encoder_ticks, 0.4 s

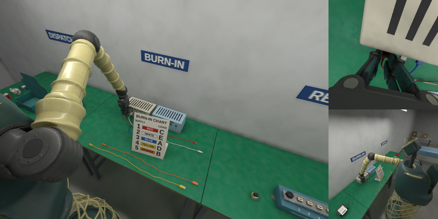R joints 109 -12 -6 84 21 -26 9, 806 -143 63, 0 0 -100, -32 -95 0, 15. Torso joints 827. Base. Camera -126 -536 945, 76 4 -65, 10 -99 5
3293,1908,1983,3008,2289,1750,2154,15,827,0,0,2048

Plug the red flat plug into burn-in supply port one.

3287,1909,1979,2992,2287,1739,2156,0,826,0,0,2048
